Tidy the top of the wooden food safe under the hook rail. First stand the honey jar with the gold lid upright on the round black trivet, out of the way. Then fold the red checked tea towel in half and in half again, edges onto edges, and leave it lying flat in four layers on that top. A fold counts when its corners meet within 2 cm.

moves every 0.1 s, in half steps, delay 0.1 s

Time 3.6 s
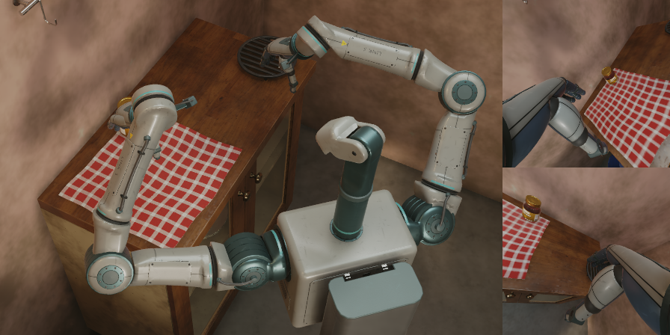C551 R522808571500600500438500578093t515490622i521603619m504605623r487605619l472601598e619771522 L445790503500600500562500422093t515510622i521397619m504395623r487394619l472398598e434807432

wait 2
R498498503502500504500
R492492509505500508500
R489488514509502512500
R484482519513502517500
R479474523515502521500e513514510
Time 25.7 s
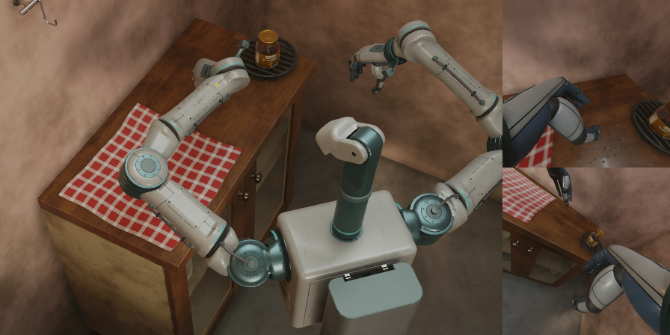C551 R576816573500600500426500567052t515513622i521581623m504580623r488581619l473582606e659812520 L482828589527582551591496459048t515484622i521422623m504420623r488419620l472417606e447792478

R449514504500496500500t500510498i500496500m500497499 L443502431483502509500e467514445
R446514505500496500500t499496500i500501500m500502500e470500531 L442504430483502509500
R443514505500496500500m500502500 L443504431482502510500
R441514504500494500500 L446502430482502510500
R440516503500494500500t500498500 L447502429482502510500
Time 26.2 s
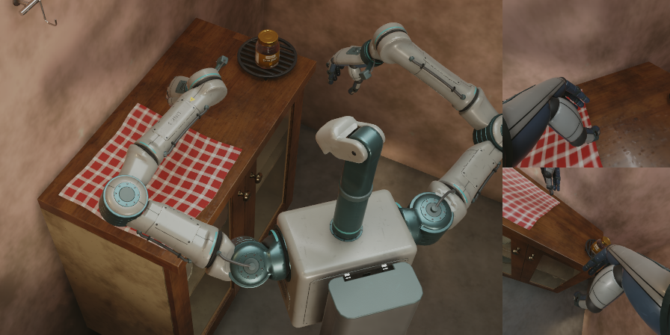C551 R562819575500600500423501564047t515517622i521579623m504579623r488581619l473582606e651811527 L466828569521590538590497457049t515485622i521420623m504420623r488419620l472417606e439795462

R435516503502494501500 L448504431483502509500
R427516501502494501500e453502532 L450504432486500508500
R418514500500494500500 L452504432487500506500
R409516499500492500500 L455506431487500506500
R403516498502492501500e429498532 L456508434487502506500
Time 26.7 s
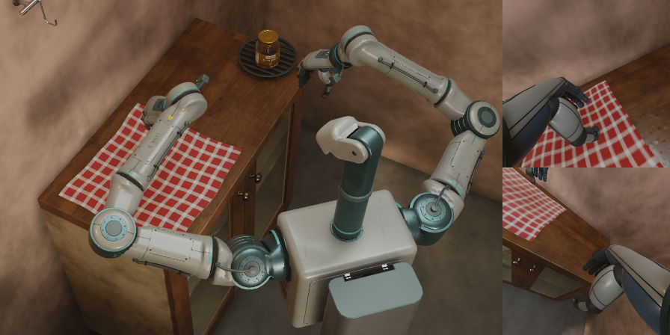C551 R543824575501600499420501559050t515515622i521580623m504580623r488581619l473582606e638810536 L452830549514596525590499457049t515485622i521420623m504420623r488419620l472417606e434803447

R398516495501494503500 L456508437487502506500
R395516493501494503500e415498526 L458510438487500506500
R395518493502492501500 L462512440489500507500
R395520493500492500500e408502513 L463512441489502507500
R396518491502494501500 L464514443488502504500
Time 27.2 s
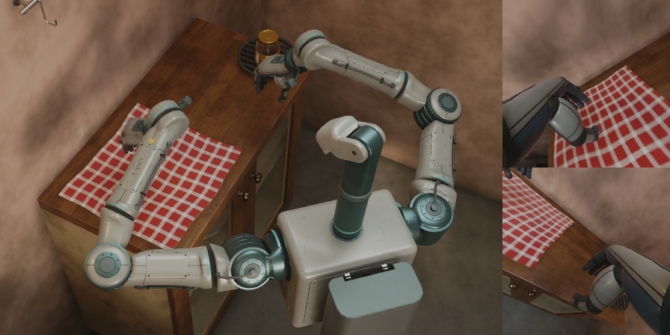C551 R515828574500600499415501553050t515515622i521580623m504580623r488581619l473582606e616809544 L441832531508599515590499456049t515485622i521420623m504420623r488419620l472417606e432815434

R397520492502494501500e410504502 L466514444488500504500
R404520493502494501500 L467514445489500507500
R411524493501494503500 L470516449489502507500
R415526491501494503500e422512486 L473518451490502505500
R424526491 L476520455492500505500e513536471
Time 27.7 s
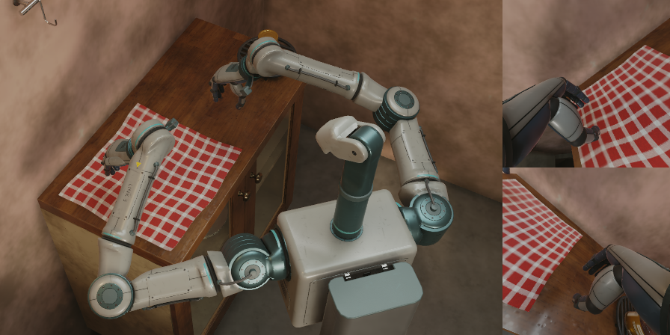C551 R487834572501600499412501548050t515515622i521580623m504580623r488581619l473582606e591809544 L431836515502600505589500455049t515485622i521420623m504420623r488419620l472417606e434828425

R430528493502496501500 L476520458493500503500
R440530494 L479524462
R445538495 L480532463
R449538495 L485536467
R454542496e454522479 L485538470
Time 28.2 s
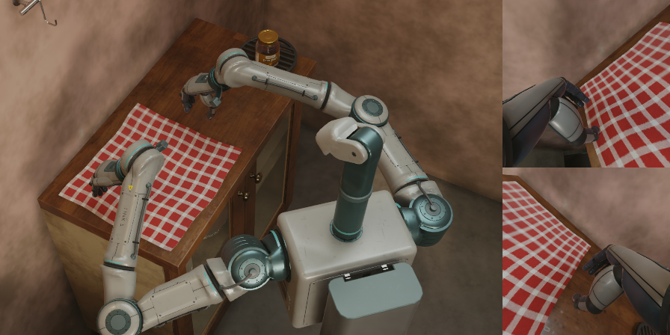C551 R469842570500600500411500545050t515515622i521580623m504580623r488581619l473582606e573812538 L425843504500600500589500454049t515485622i521420623m504420623r488419620l472417606e439839417

R461538495 L486536473
R465532496 L490532478
R480520498 L494518487
R494508499 L499506495
hold
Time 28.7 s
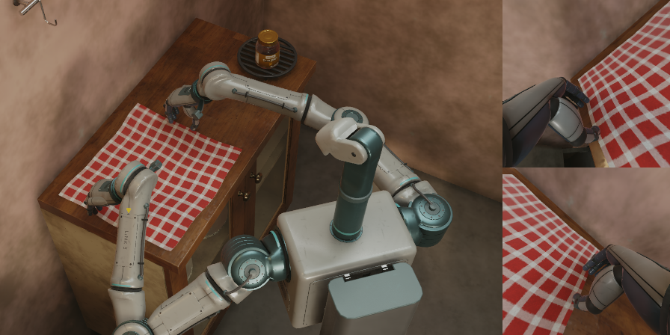C551 R459852568500600500411500545050t515515622i521580623m504580623r488581619l473582606e563816533 L421851497500600500589500454049t515485622i521420623m504420623r488419620l472417606e445849411

hold
R500504500 L499504502
R500508500 L500510500
R500512500 L500514500
R500516500 L502516501
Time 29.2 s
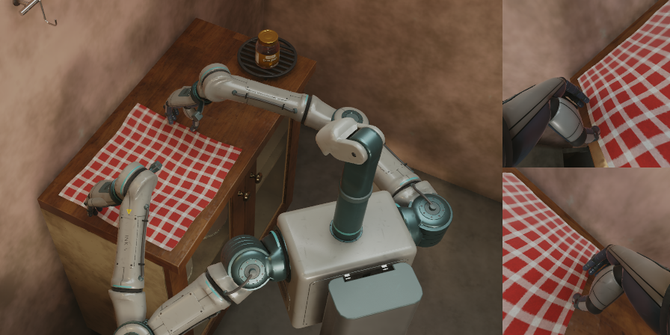C551 R459853569500600500411500546050t515515622i521580623m504580623r488581619l473582606e564817533 L422852497500600500589500454049t515485622i521420623m504420623r488419620l472417606e445850411

R500518500 L500518500
R501516498 L500518500e513516498
R501516498e502512504 L500516500
R502516501 L501516498
R500514500 L501516498
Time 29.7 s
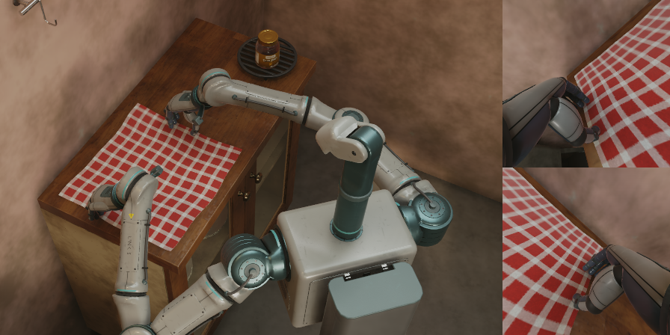C551 R459857568500600500411500546050t515515622i521580623m504580623r488581619l473582606e564818534 L422857498500600500589500454049t515485622i521420623m504420623r488419620l472417606e448853410

R500510500 L500512500
R501508498
hold
Lt501501500
Rt501498501
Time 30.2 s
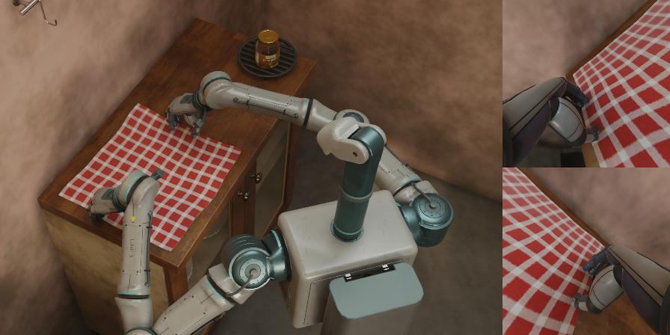C551 R459858568500600500411500546049t514516621i521580623m504581623r488581619l473582606e565820534 L422858497500600500589500454049t515484622i521420623m504420623r488419620l472417606e449854410

Rt501503501i500498500m500495500r500495500l500495501 Lt501496500i500506500m500505500r500505500l501505501
hold
R497508501t501503500m500495500r500495500l500495501 Lr500505500l500505501
Ri500498500m500495500r500495500l500495501 Li500504500m500504500r500506500l500505501
Rm500495500r500495500l500495500 Li500504500m500504500r500506500l500505501
Rt501502500i500493500m500495500r500495500l500495500 L499506502t500498500i500504500m500504500r500506500l500505500
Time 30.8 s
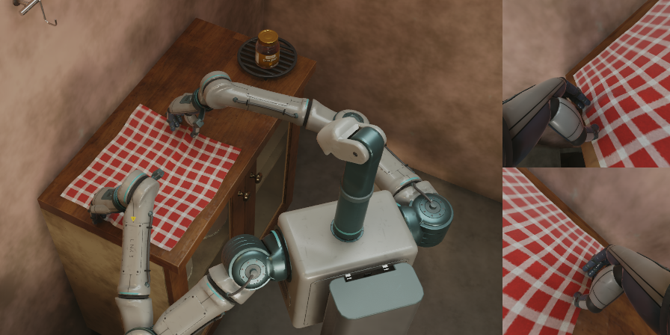C551 R459858568500600500411500546042t514518622i521577623m504574623r488574619l472574608e564820534 L422858497500600500589500454040t515481622i521427623m504425622r488427620l473425608e449854410

Rt501504500i500492500m500495500r500495500l500495500 Lt500503500i500504500m500504500r500506500l500504500
Ri500492499m500495500r500495500l500493500 Li500504500m500504500r500506500l500504500
Rt500504500i500492499m500496500r500495500 Li500504500r500506500l500506500
R499506502t500504500i500494500m500496500r500495500l500495500 Li500504500m500503501r500506500l500506500
Rt500505500i500498500m500496500r500495500l500496500 Li500504500m500503501r500506500l500505500
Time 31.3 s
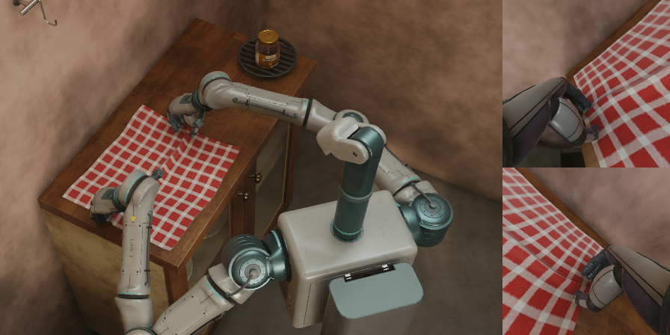C551 R459858568500600500411500546030t515521622i521566623m504567623r488566619l472565608e564820534 L422858497500600500589500454035t515482621i521433623m504431622r488436620l473433608e449854410

Rt500505500i500497500m500496500r500495500l500496500 Lt500502501i500504500m500503501r500506500l500505500
Rt500505500i500494499m500496500r500495500l500496500 Li500505499m500504500r500506500l500505500
Rt500505500m500496500r500495500l500496500 Li500505499m500504500r500506500l500505500
Rt500505500i500495499m500496500r500495500l500496500 Lt500502500m500504500r500506500l500505500
Rt500505500i500495499m500496500r500495500l500495499 Li500501500m500504500r500506500l500505499
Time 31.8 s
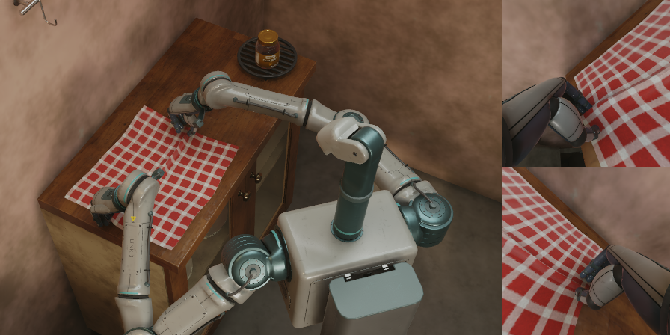C551 R459858568500600500411500546016t515528622i521559622m504560622r488557619l472558608e564820534 L422858497500600500589500454029t515483622i521441622m504437622r488447620l472442608e449854410

Rt500505500i500495499m500496500r500495500l500495499 Lm500504500r500506499l500505499
Rt500505501i500496499m500496501r500495500 Lm500503500
Rt500505500i500496498m500496500r500495500l501500500 Li500504499m500503500l500501500
Rt500506500i500496499m500495500r500495500 Lm500503501
Rt500506500m500495500 Lm500503501
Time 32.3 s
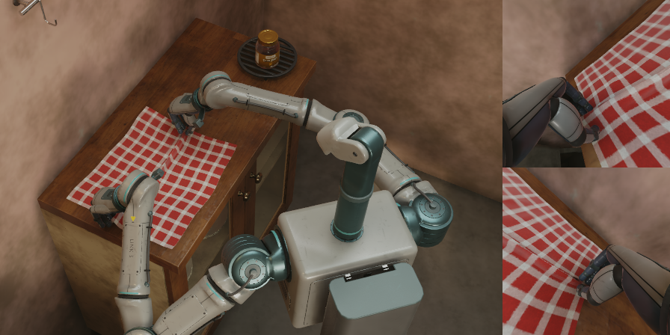C551 R459858568500600500411500546004t515534622i521552620m504554623r488550620l472554607e564819534 L422858497500600500589500454026t515483621i521443622m504442622r488452619l472446607e449854410

Rt500506500i500507502m500495500 Li500502500m500503501l500504499
Rt500507500i500497499m500495500l500504501 Lm500504501
Rt501508499 Li500502499m500504500
Rt501503499i500496499 Li500504499m500504500
Rt501507498m500496498 Li500502499m500504500
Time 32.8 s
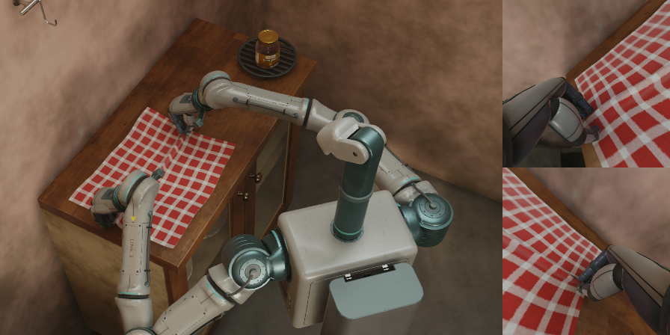C551 R459858568500600500411500546000t514537624i521551620m504551624r488547620l473558608e564819534 L422858497500600500589500454021t515484622i521446621m504450622r488452619l472450606e449854410

Rt501512496i499497499m500495498l500499500
Rt502517494i499495498m501494497 Li500503499
Rt502516494 Li500499500m500498501
Rl500499500 Lt500496500i500502499m500499500
Lt501491499i500503499m500501499
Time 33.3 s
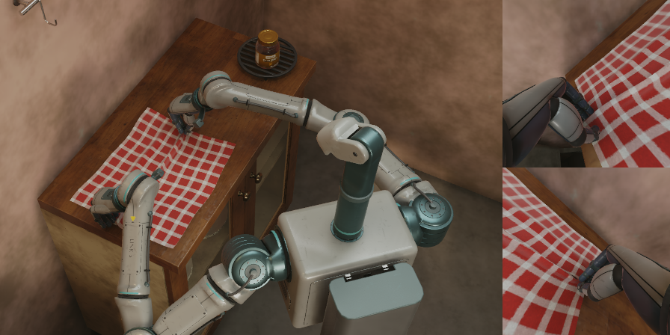C551 R459858568500600500411500546000t514538623i521551620m504550624r488547620l473558608e564819534 L422858497500600500589500454018t515484621i521449620m505453622r488452619l472450606e449854410

Rt503521491i500492497m500492496 Lt501484497i499507497m500503498
Rt504529486i499488495m501489495l500499500 Lt502476493i499512495m500507497
Rt504530484i499487494 Lt502477493i499512494
Rt504530484l500499500 L499500502t502482494
R499508502t503530484m498489494l500499500 Lt502481494
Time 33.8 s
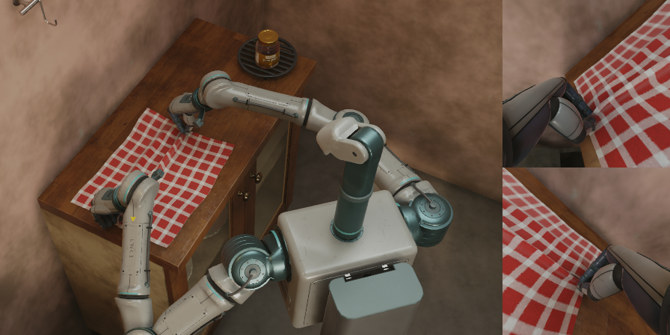C551 R459858568500600500411499546000t516539623i518548619m508550624r488547620l472556607e565819534 L422859497500600500589500454000t516469619i520455618m504457620r488452619l472450606e449854410

R497508501498500499500l500499500 Lt502481493
Rl500499500 Lt502480492
R500508500l500499500 Lt502480492
Rl500499500
Rl500499500
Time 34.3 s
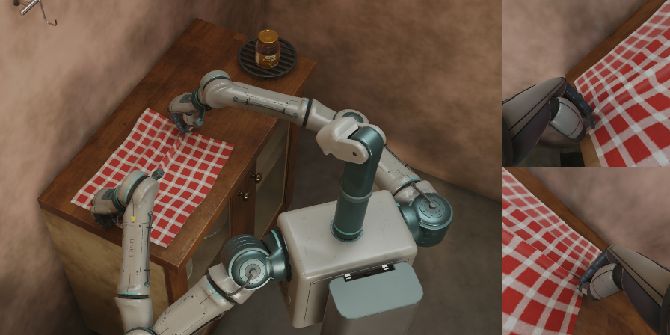C551 R459858568500600500411500546000t516539623i518548618m508550624r488547620l472555607e564819534 L422859497500600500589500454000t516468620i521454618m504457621r488452619l472450606e449854410

Rl500499500
Rl500499500
Rl501499500
Rl501499500
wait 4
L497502501
hold
hold
R499502502 L499498502
R499498502 L499494502
R498492499 L499490502
R500486500 L500486500
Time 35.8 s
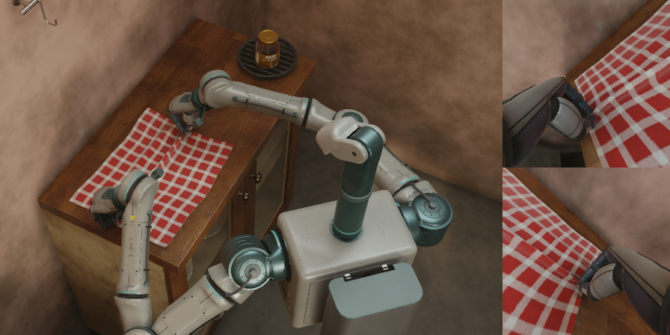C551 R459858568500600500411500546000t516539623i518548618m508550624r488547620l473553607e564819534 L422858498500600500589500454000t516467620i521454618m504457621r488452619l472450606e448854410

R500484500 L501484498
R500482500 L500482500
R500484500 L500484500
R500486500 L500486500
R501488498 L500488500
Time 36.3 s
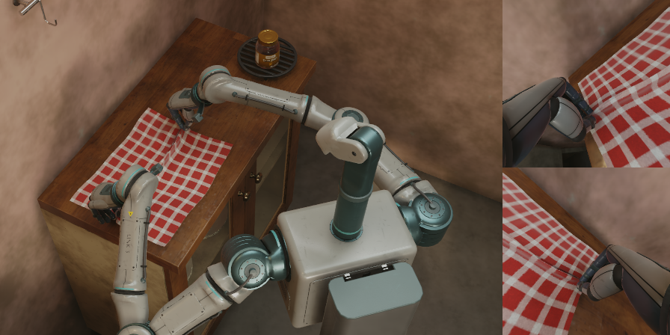C551 R459854568500600500411500546000t516539623i518548618m508550624r488547620l473553607e564817533 L422854497500600500589500454000t516467620i521454618m504457621r488452619l472450606e446851411

R500490500 L500490500
R500494500 L500494500
hold
hold
hold
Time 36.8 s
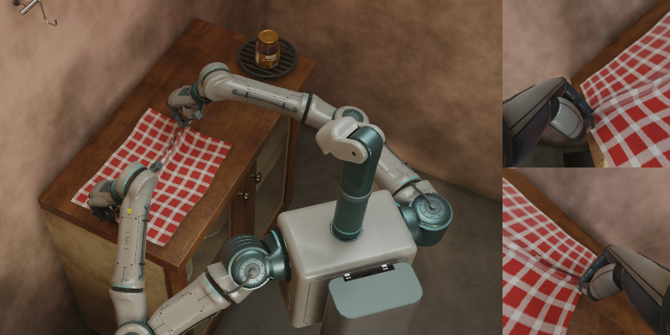C551 R459851568500600500411500546000t516539623i518548618m508550624r488547620l473553607e564816533 L422852498500600500589500454000t516467620i521454618m504457621r488452619l472450606e445850411

hold
hold
hold
L501500498
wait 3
R500498500 L500498500
R500490500 L500490500
R502480501 L500480500
R502474501500502500500 L500474500
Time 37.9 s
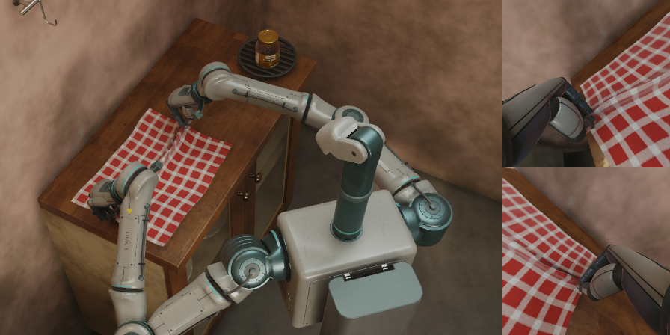C551 R459851568500600500411500546000t516539623i518548618m508550624r488547620l473553607e564815533 L422851497500600500589500454000t516467620i521454618m504457621r488452619l472450606e445849411

R503472499e497492498 L503472499500502500500
R503470499 L503470499
R504470498500502500500 L502468501500502500500
R507468497 L504468500
R508466498500502500500 L504466500500502500500e487482513
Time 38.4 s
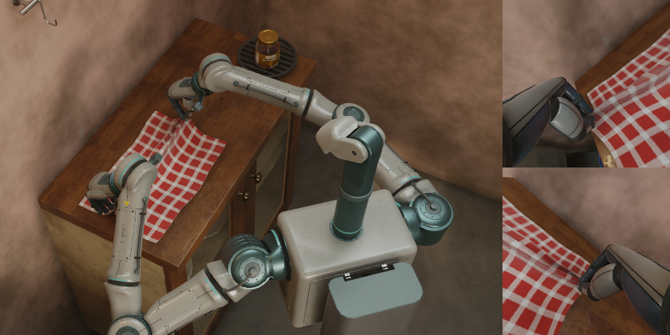C551 R460842568500600500412500547000t516539623i518548618m508550624r488547620l473553607e564811533 L423842497500600500588500453000t516467620i521454618m504457621r488452619l472450606e442843413

R511464497 L504466500
R511464497500502500500 L504466500500502500500
R514466497500504500500 L506466501498504499500
R512470496500504500500 L504468500500504500500
R508484498 L504480500
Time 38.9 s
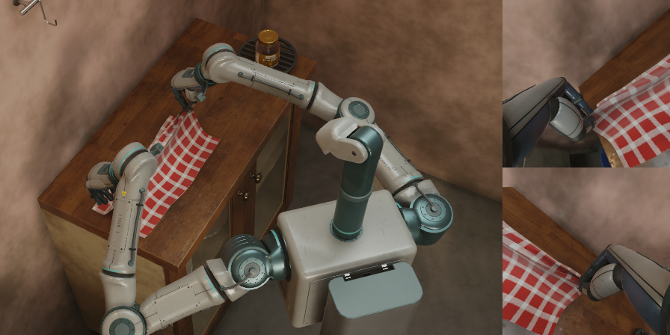C551 R463833567500600500413500549000t516539623i518548618m508550624r488547620l473553607e566807533 L424834497500600500587500451000t516467620i521454618m504457621r488452619l472450606e439838416

R503494499
hold
hold
hold
hold
R502488501501500503500e502502501 L500488500501502503500
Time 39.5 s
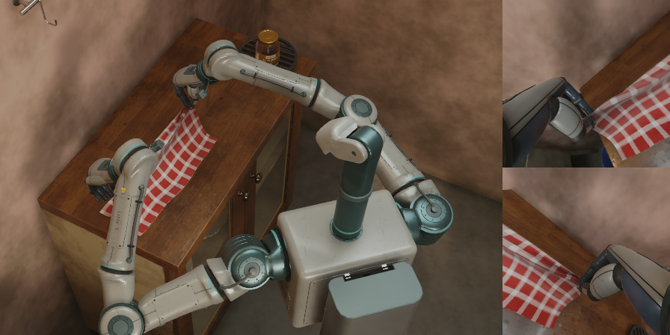C551 R464831567500600500413500550000t516539623i518548618m508550624r488547620l473553607e566806533 L424831497500600500587500450000t516467620i521454618m504457621r488452619l472450606e439837416

R503472502502502504500 L502474501501502505500
R505464503504502505500 L502464504501502505500
R508460502503502507500 L502460504503502507500
R510462503503502507500 L503462507504500505500
R509466505503502507500 L502466508505500508500
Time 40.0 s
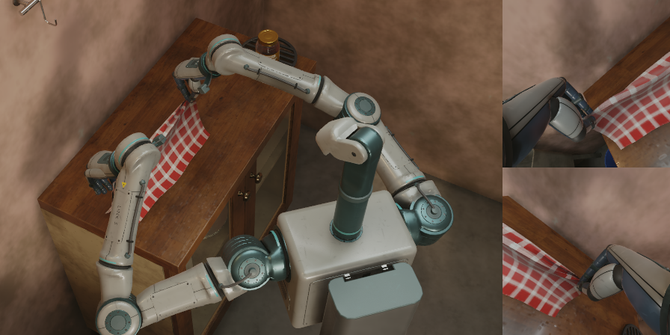C551 R465824567496600502414496551000t516539623i518548618m508550624r488547620l473553607e568803533 L425824498496600502586505449000t516467620i521454618m504457621r488452619l472450606e437834418

R509474508505502508500e517498510 L502474513505502508500
R509480508505502508500 L501480514505504508500
R511486516505506508500 L498486522505506508500
R512490523506508506500 L498488531505508508500
R510492530503508507500 L494490541505508508500
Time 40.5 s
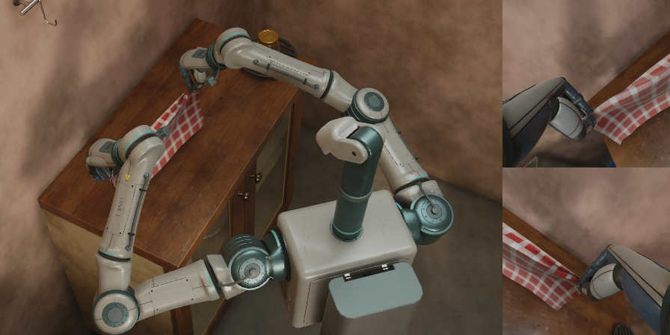C551 R467817570489599507416488553000t516539623i518548618m508550624r488547620l473553607e573802535 L425817502489599507584512447000t516467620i521453618m504457621r488452619l472450606e436830421

R512492535503508507500 L492492549506508506500
R513494540505508508500 L490494555506508506500
R513494545506508506500 L490496559505508508500
R509498543506508506500e506510506 L491498558505510508500
R508498542505508508500 L489500557508510507500
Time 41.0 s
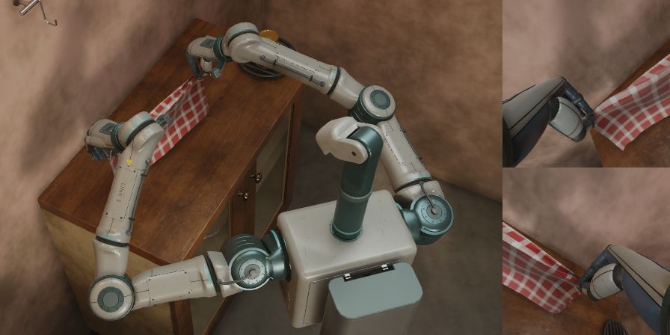C551 R470815580484598512421480559000t516539623i518548618m508550624r488547620l473553607e576801537 L422815516484598511579520442000t516467620i521453618m504457621r488452619l472450606e434824426

R507500539505508508500 L489500554508508507500
R505500538506508506500 L489500549506506506500
R503500537506508506500 L487500548506506506500
R503500534504506505500 L487502548506506506500
R503500534504506505500 L488502547507506504500
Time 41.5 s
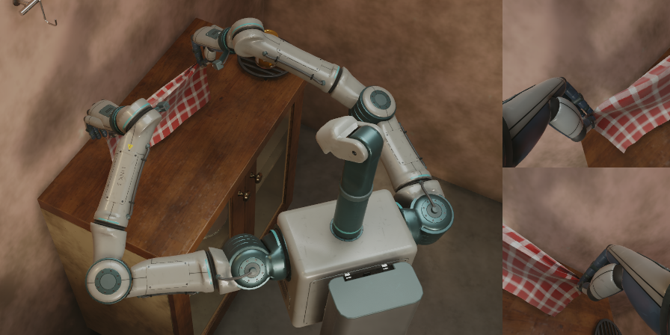C551 R472815591479596518427473563000t516539623i518548618m508550624r488547620l473553607e577803538 L419814531479596517573527437000t517467620i521453618m504457621r488452619l472450606e433818431

R504502533504506505500 L489502545505508503500
R502502532504506505500 L491502542504506505500
R500502531505506503500e489510498 L491502542504506505500
R500502528505506503500 L491504539505506503500
R501502526504506505500 L490504536505504503500
